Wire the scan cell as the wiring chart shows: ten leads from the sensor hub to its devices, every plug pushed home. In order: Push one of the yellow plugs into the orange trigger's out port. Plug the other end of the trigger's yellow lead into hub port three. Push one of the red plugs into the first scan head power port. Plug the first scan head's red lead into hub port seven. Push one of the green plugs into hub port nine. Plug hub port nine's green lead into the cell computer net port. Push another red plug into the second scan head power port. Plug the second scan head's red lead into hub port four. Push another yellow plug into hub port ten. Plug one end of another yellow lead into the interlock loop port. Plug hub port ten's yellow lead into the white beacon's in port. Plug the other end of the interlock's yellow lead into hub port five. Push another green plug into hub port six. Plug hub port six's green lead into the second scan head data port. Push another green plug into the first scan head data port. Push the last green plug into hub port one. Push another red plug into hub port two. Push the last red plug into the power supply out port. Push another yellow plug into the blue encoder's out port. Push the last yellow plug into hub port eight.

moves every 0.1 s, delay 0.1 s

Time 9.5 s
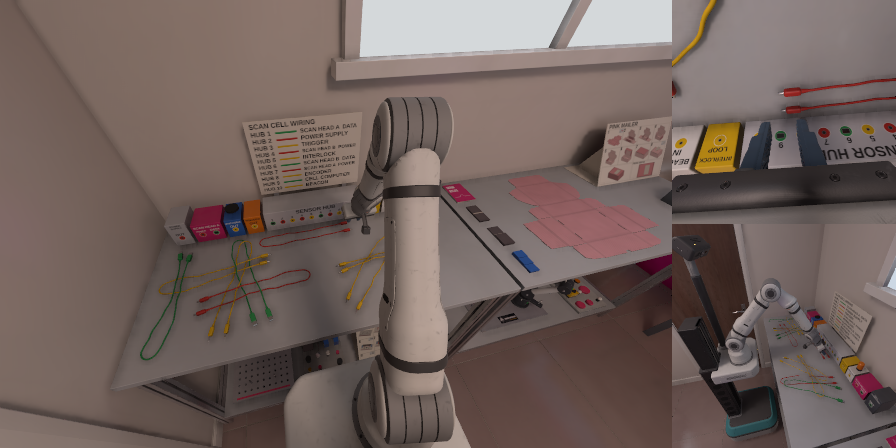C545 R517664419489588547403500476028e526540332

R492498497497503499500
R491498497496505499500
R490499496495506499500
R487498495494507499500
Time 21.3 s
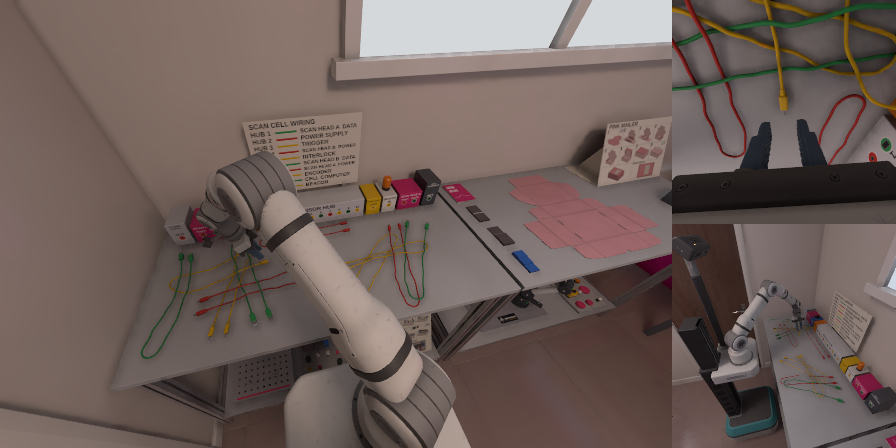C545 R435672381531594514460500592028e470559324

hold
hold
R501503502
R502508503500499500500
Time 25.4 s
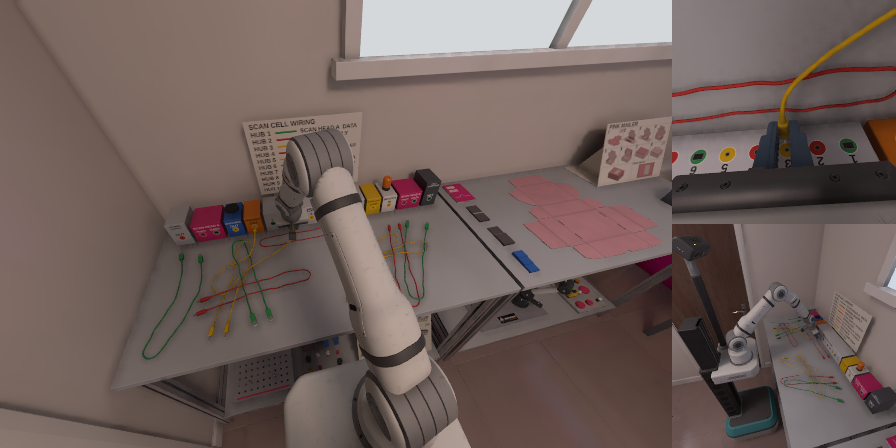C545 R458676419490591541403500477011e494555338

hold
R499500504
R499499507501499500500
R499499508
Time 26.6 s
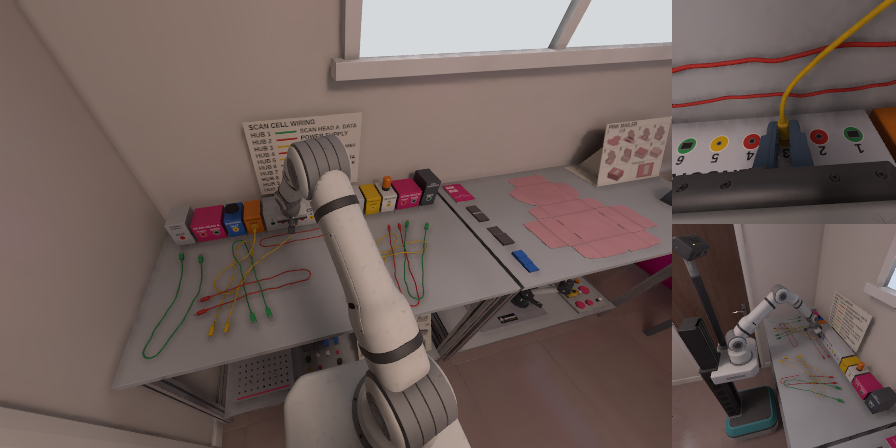C545 R456676427490591541403500476011e493560343

hold
R500499502
R501499498
R501499497
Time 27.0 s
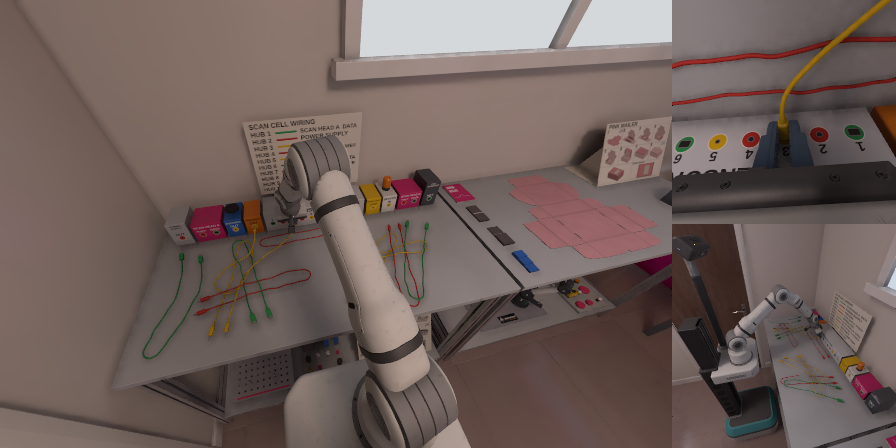C545 R457676426490590542403500476011e493559341

hold
hold
R501499497499500500517
hold
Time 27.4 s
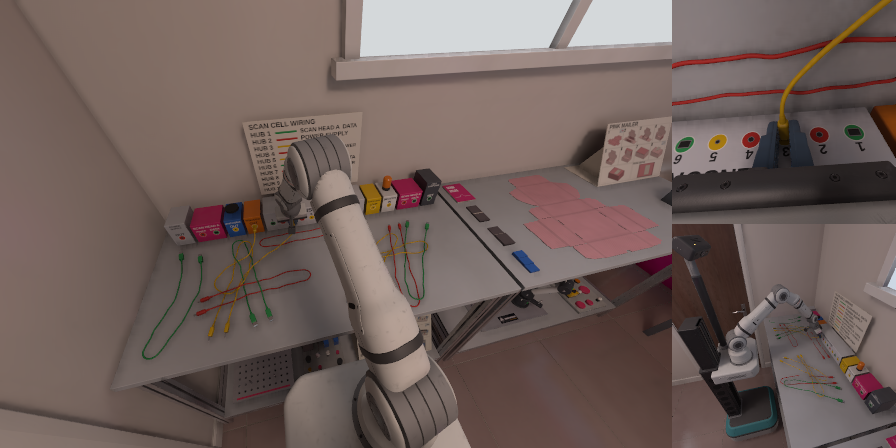C545 R457676426489590542403500476012e493559341

hold
hold
hold
hold
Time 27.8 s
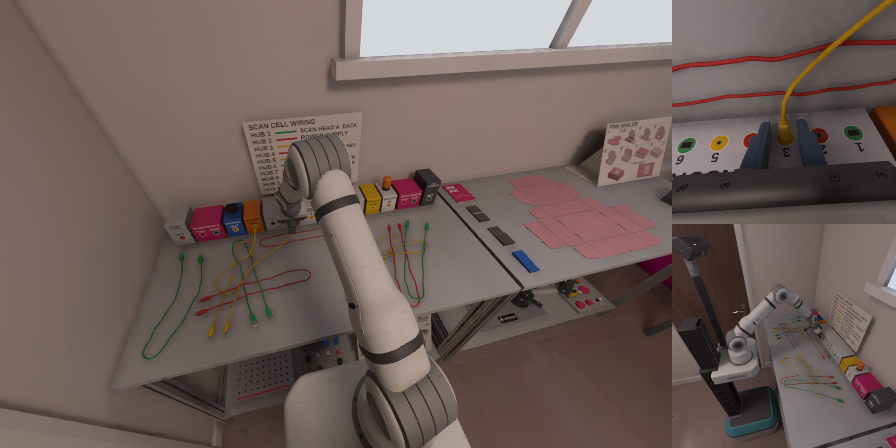C545 R457676426490590541403500476028e493559341

R501493499
R504484499
R513475499501506501500
R525471499502515502500
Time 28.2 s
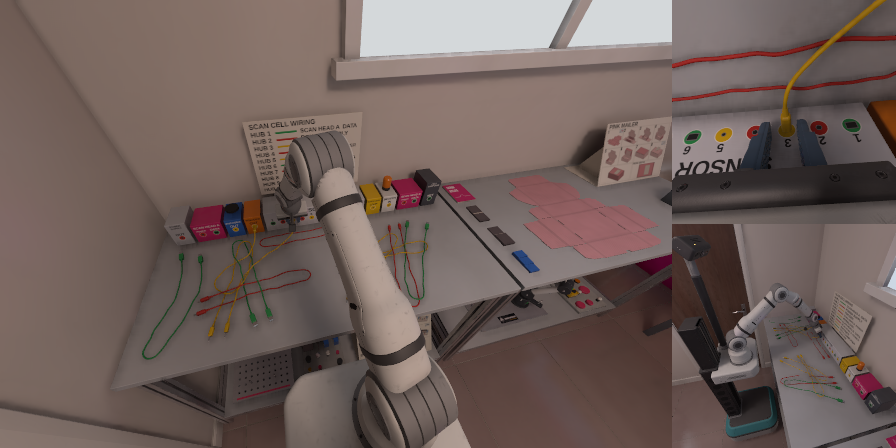C545 R459670426490590542402499480028e495555339

R534474501502522503500
R538482503502525503500
R538490505503526502500
R539495505503526502500
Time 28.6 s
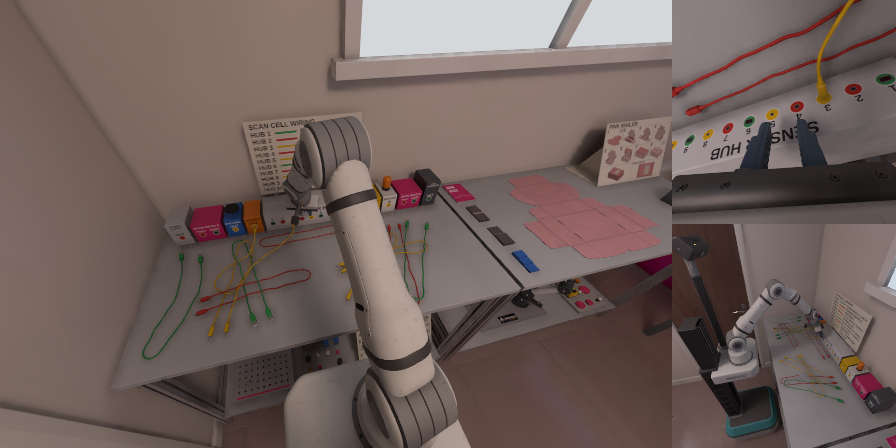C545 R475662427502588547401495515028e501548335

R540497506504527502500
R541500506504528502500
R541504506504529501500
R542506507505530501500
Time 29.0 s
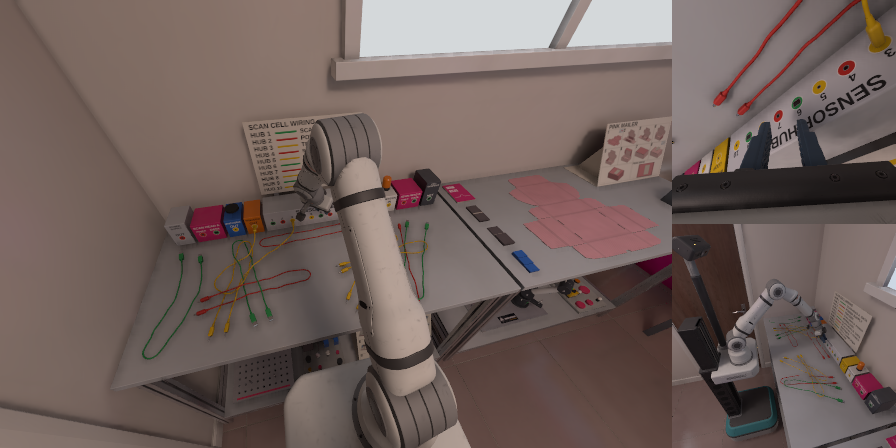C545 R492662429519586547416490553028e505549337

R541509507505530500500
R538514506504528500500
R530516505504522500500
R518516503502513499500
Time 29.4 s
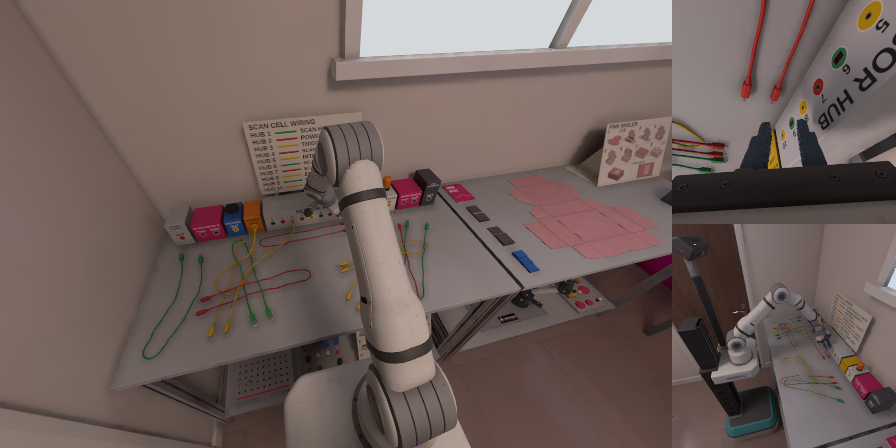C545 R508668432537584541443486581028e507554343

R509511501501505499500
hold
R501501500500500500500
hold
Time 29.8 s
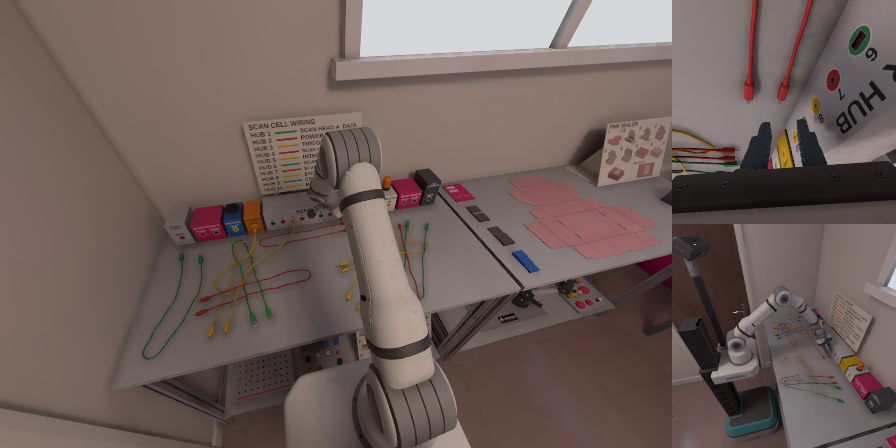C545 R511671432539583540447486583028e507557345

hold
R499503501500497500500
R498507502500493500500
R498514503500492500500
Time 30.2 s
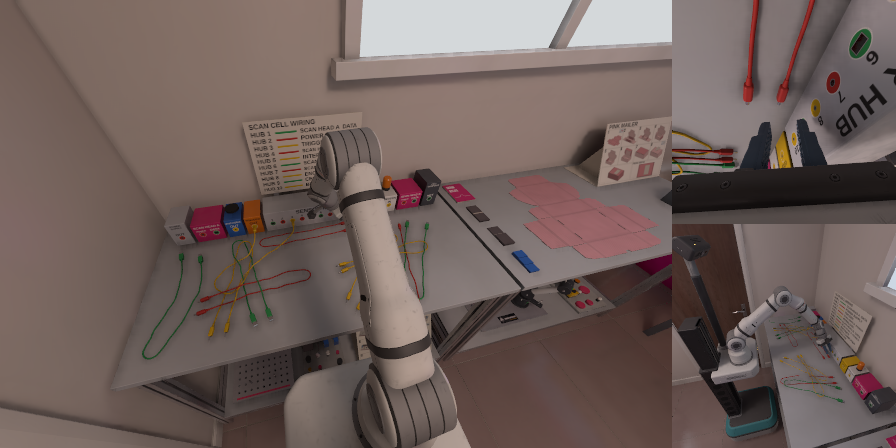C545 R510673433537583542441486580028e507557346

R498519503500492500500
R498521503
R499519502500498500500
R498513502
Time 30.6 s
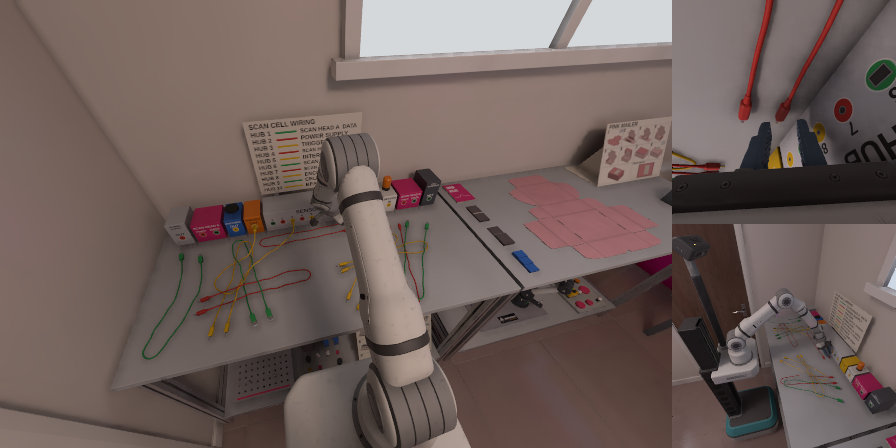C545 R509681434534583544437486576028e506562349

R499508500
R500504500
hold
R500500500
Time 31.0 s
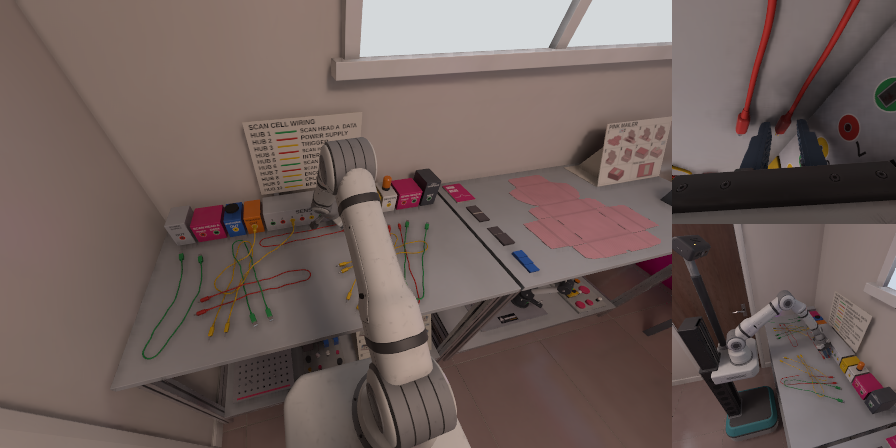C545 R509683434534583544437486576028e506564350

R500499500500500500472
hold
hold
hold
hold
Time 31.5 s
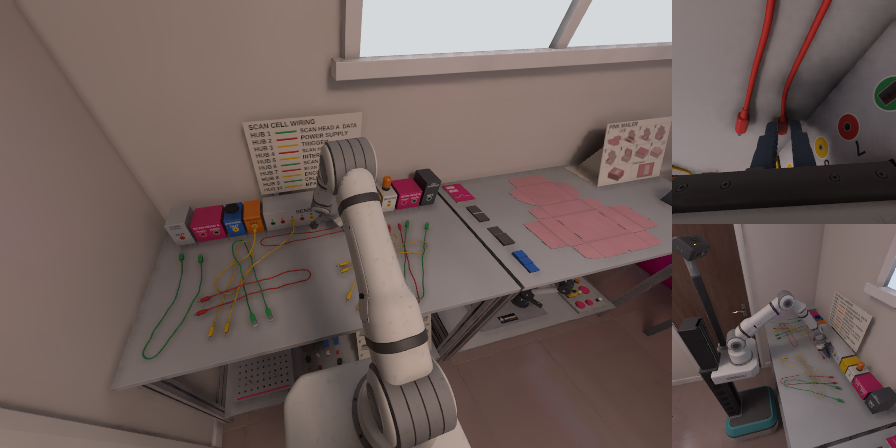C545 R509683434534583544437486576012e506563350

hold
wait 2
R496490498
R489479496
R473471491499495500500
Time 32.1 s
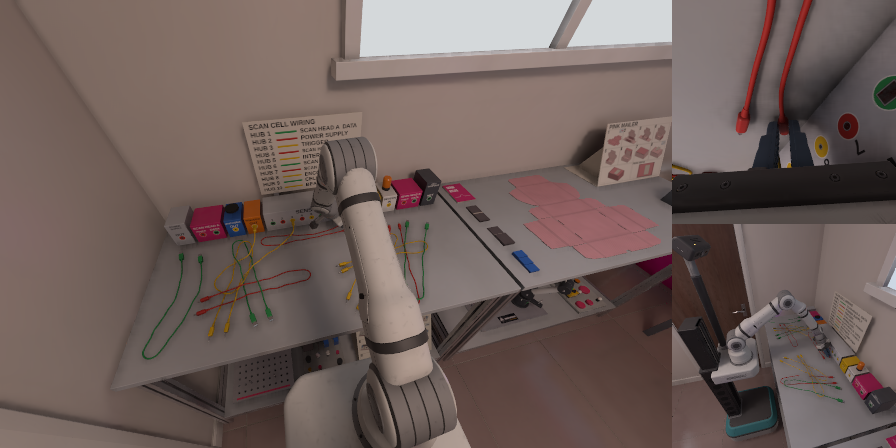C545 R508680434534583544437486576011e505561347

R457470486499490499500
R445473484499486499500
R441480482499484498500
R440486482499484498500
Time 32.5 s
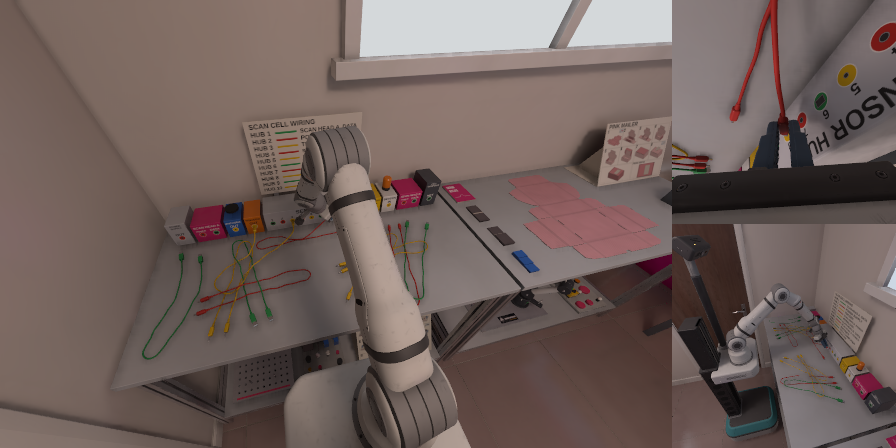C545 R489668428528583548425488565011e498553338

R439489482499484498500
R437492482499483499500
R437494481499483499500
R438496482499483498500
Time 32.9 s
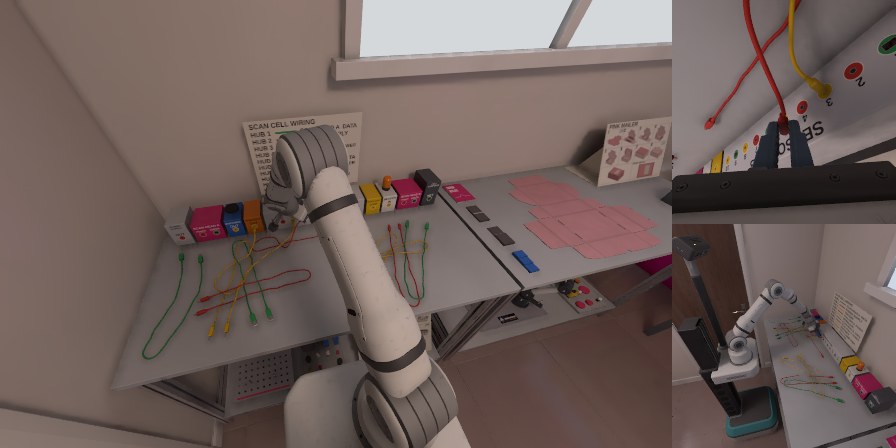C545 R462664420518583553411491544011e487552331

R438497482499483498500
R437499482500484498500
R437500482500484499500
R437501482500483499500
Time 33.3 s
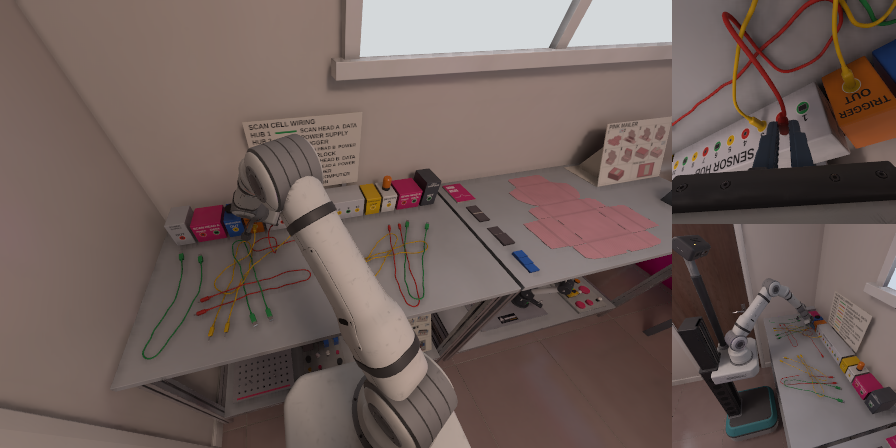C545 R434663412507583555402495521011e477555326

R437502483500484498500
R437504483500484498500
R436506484500484499500
R437507485501485499500
